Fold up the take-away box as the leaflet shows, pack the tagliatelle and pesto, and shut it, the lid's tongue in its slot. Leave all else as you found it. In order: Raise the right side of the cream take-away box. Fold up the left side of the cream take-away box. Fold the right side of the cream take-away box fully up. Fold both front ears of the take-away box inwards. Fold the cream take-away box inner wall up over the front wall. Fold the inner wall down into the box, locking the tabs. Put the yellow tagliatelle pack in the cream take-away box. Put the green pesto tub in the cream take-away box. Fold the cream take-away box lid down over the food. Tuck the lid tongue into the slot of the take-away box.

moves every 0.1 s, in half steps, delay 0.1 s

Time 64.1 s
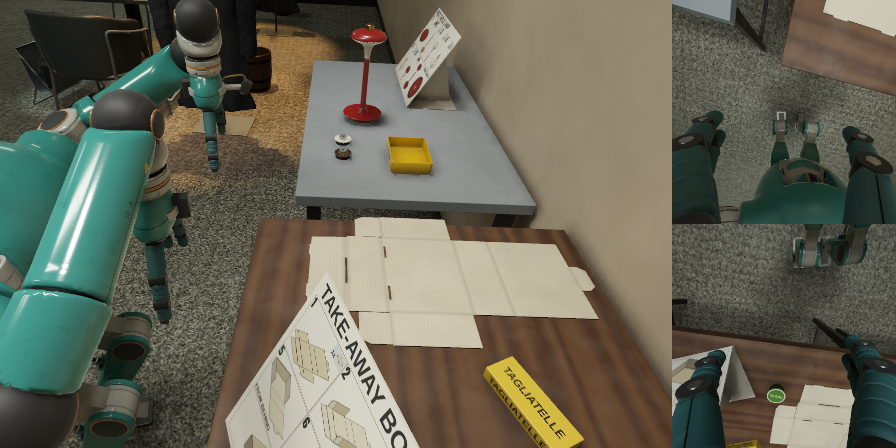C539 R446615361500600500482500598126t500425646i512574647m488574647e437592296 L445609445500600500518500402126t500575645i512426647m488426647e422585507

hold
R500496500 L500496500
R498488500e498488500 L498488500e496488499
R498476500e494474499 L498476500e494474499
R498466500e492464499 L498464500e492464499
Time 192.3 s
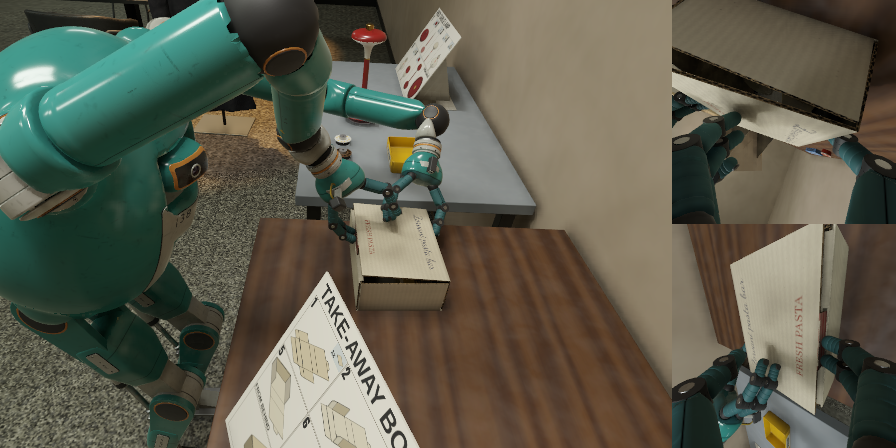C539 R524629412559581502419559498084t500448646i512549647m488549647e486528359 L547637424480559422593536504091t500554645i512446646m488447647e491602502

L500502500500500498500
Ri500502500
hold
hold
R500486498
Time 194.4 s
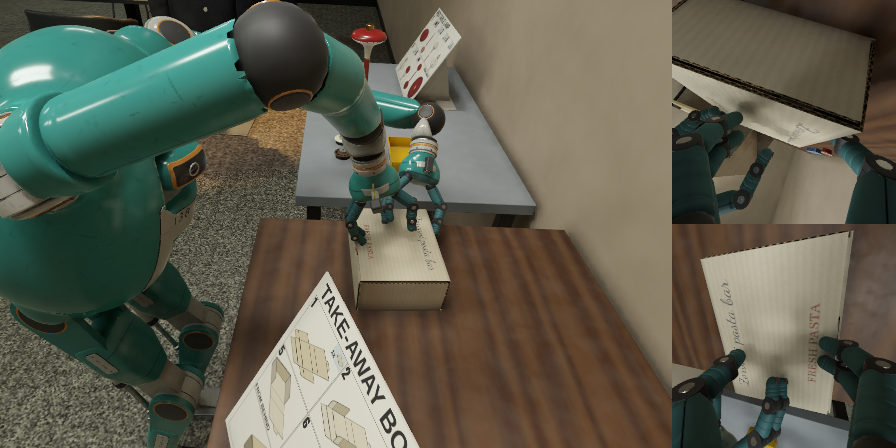C539 R530632411528596502404528496080t500448646i512545645m488545645e490534353 L546637424483561423595532504092t500556645i512447647m488447647e490602503

Ri500511502m500511502
Rm500512502 Lt500497500
Ri500512503m500513502
Ri500513502m500514502
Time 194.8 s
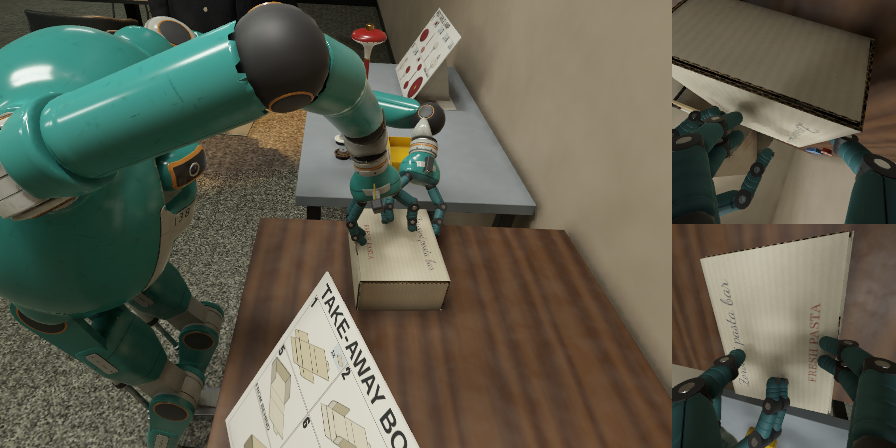C539 R531632411527596502404527496081t500448646i512546645m488546646e490535353 L546637424483561423595532504092t500556646i512447647m488447647e490602504

Ri500514502m500515501
Ri500514501m500515500
R501538496i500515501m500516500 Lt500499500i500498500m500498500
R503530496m500516500 L506496501t500500499
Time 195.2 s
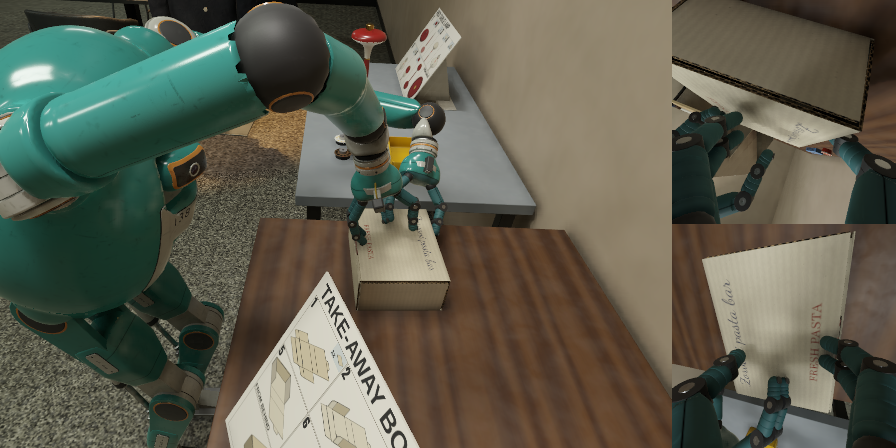C539 R531632411527596502404527496082t500448646i512547647m488547647e490534353 L546637424483561423595532504091t500555646i512447647m488447647e490602503

R503516496i500516501m500517500 L507490505t500503500i500495500m500496500
R499496494i500515500m500517499 L509482509t500505500i500495500m500495500
R493478493t500496500i500518498m500519497 L508478515t500504500m500497500
R489460492t500493500i500518496m500517496 L505476521t500508500i500492500m500492500
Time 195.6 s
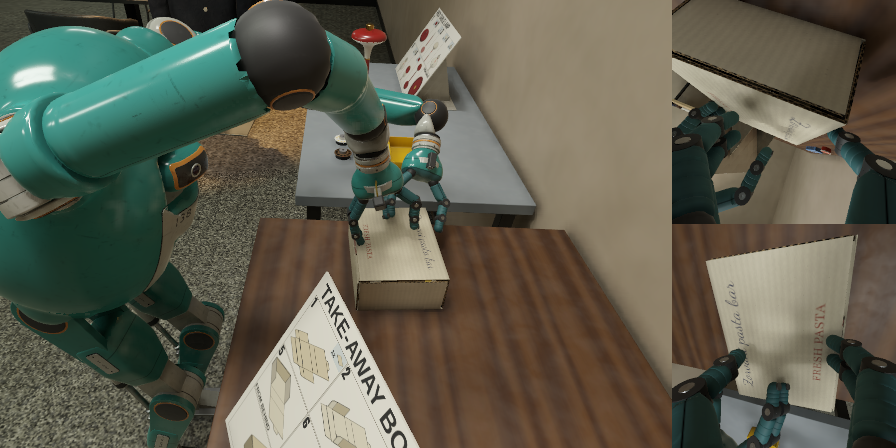C539 R531631410528596501404528497094t500448646i512558648m488560647e489534353 L548635425483561423595532504099t500558645i512442647m488442647e491602504

R485446494t500491500i500505498m500502499 L504472527t500503500i500497500m500497500
R479448493t500487500i500501500m500500501 L502466533t500511500i500490500m500490500e499476520
R475452492t500493500i500495501m500494502 L501462536t500502500i500498500m500498500e497472524
R473454492t500488500i500505501m500505501 L500460540t500510500i500491500m500490500e497476524
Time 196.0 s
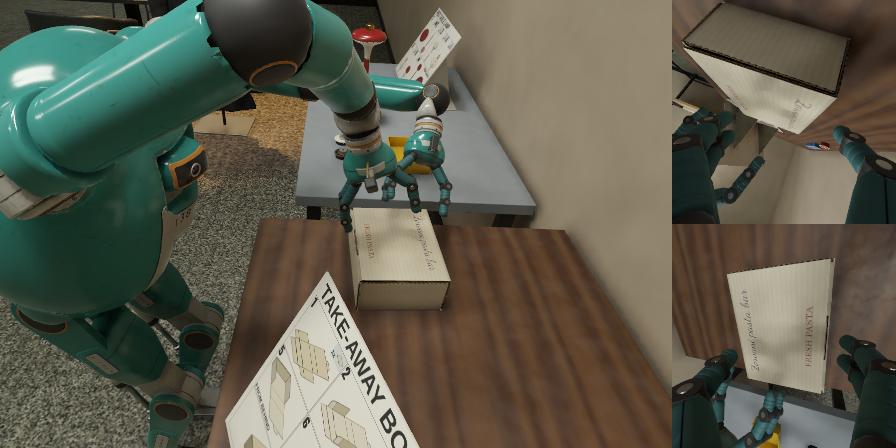C539 R527619408531595501405531497114t500437646i512567646m488567646e485527349 L549628431483561423595532504114t500566646i512434647m488435647e491598507

R471458494t500490500i500507501m500507501 L500464540t500504501i500493500m500492500
R478474495i500507500m500507500 L502478531t500505501
R490486497 L502490516t500504500
L501498506
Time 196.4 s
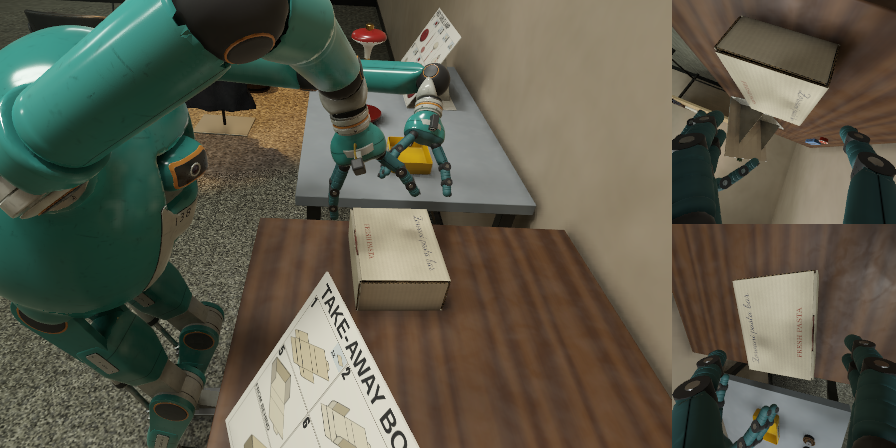C539 R522612407531595501405531497126t500425646i512574647m488574647e481521345 L549621439483561423595532504126t500573646i512426647m488426647e490593512

Lt500502499
hold
hold
hold
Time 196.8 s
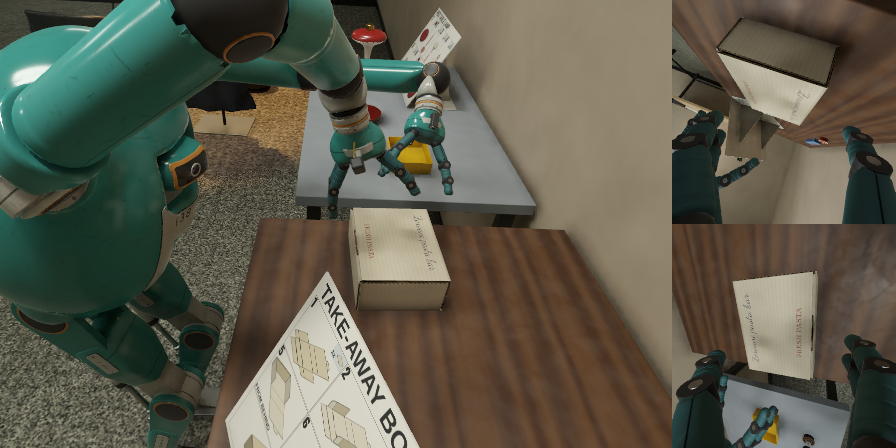C539 R522611407531595501405531497126t500425646i512574647m488574647e480520345 L549620439483561423595532504126t500575645i512426647m488426647e490593512

hold
hold
hold
hold
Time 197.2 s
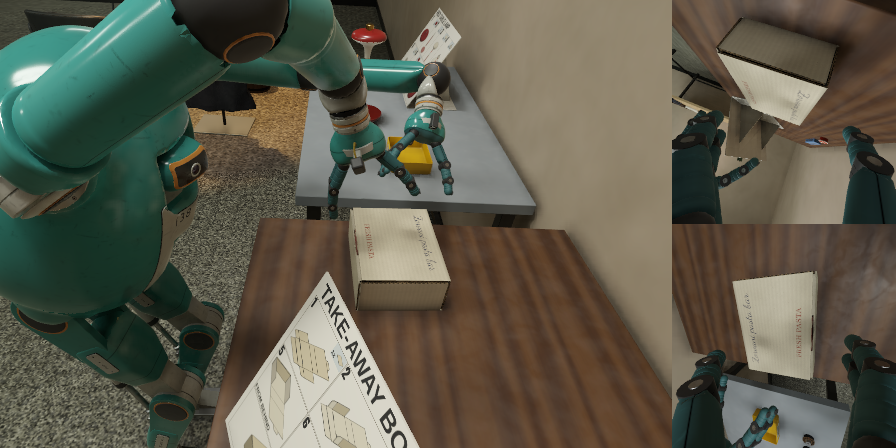C539 R522611407531595501405531497126t500425646i512574647m488574647e480520345 L549620439483561423595532504126t500575645i512426647m488426647e490593512

hold
hold
hold
hold
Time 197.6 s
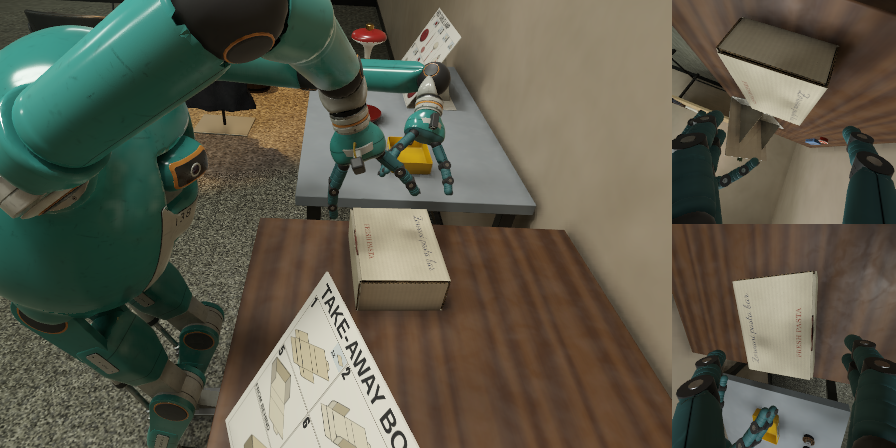C539 R522611407531595501405531497126t500425646i512574647m488574647e480520345 L549620439483561423595532504126t500575645i512426647m488426647e490593512

done
